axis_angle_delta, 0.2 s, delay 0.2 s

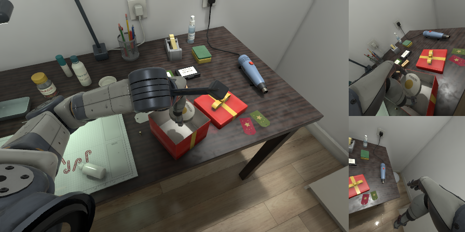R 500 -181 381, 0 0 -100, 100 0 0, 96, tips 15 -12 123, 21 106 124, 4 106 125, -13 107 122, -28 104 102. L 394 136 139, 12 -12 -99, -94 -32 -7, 44, tips 15 -6 124, 15 -85 125, 6 -45 63, -10 -43 56, -22 -42 51. Camera 108 30 513, 55 24 -80, 40 -91 0

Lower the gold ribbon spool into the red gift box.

left position: -0.3 -0.6 -0.5; rotation: -0.76 0.60 -0.25 0.4; gripper: 2.9; thumb: 0.1 -1.6 0.0; index: 0.1 1.5 -0.1; middle: 0.0 0.0 0.0; ring: 0.0 0.0 0.0; little: 0.0 0.0 0.0
